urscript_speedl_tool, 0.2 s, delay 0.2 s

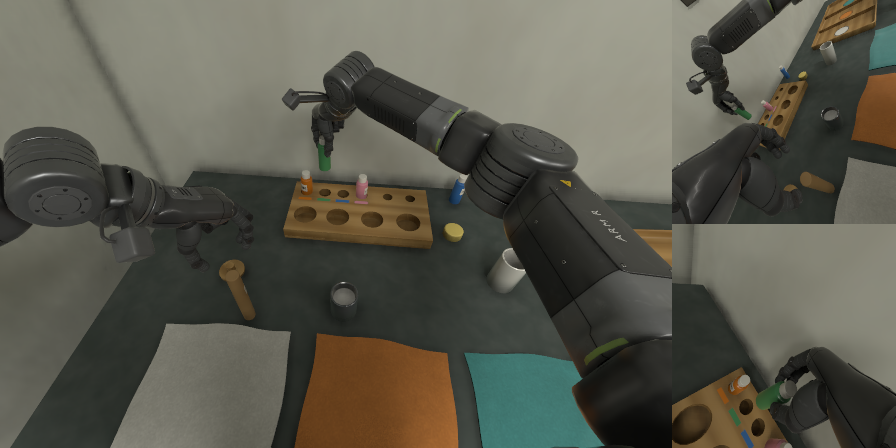R -23 415 623, 0 100 0, -34 0 94, 21, tips 15 28 124, 24 65 125, 6 63 125, -10 43 56, -22 42 51. L -170 377 283, 1 100 0, -72 0 -69, 52, tips 15 -13 125, 24 -80 125, 6 -80 125, -10 -40 66, -21 -39 59. Base. Head -11 46. Camera 591, 1 74 67, 100 -1 0

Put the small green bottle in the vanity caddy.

speedl(in_tool([0.007, -0.002, 0.070, -0.02, 0.04, 0.11]), a=5) # right
rq_move(237) # right
set_thumb([0.000, 0.000, 0.000]) # right
set_index([0.000, 0.000, 0.000]) # right
set_middle([0.000, 0.000, 0.000]) # right
set_ring([0.000, 0.000, 0.000]) # right
set_little([0.000, 0.000, 0.000]) # right
speedl(in_tool([0.000, 0.000, 0.000, 0.00, 0.00, 0.00]), a=5) # left
rq_move(116) # left
set_thumb([0.000, 0.000, 0.000]) # left
set_index([0.000, 0.000, 0.000]) # left
set_middle([0.000, 0.000, 0.000]) # left
set_ring([0.000, 0.000, 0.000]) # left
set_little([0.000, 0.000, 0.000]) # left
set_base([0.000, 0.000, 0.00])
set_head([0.00, 0.00])
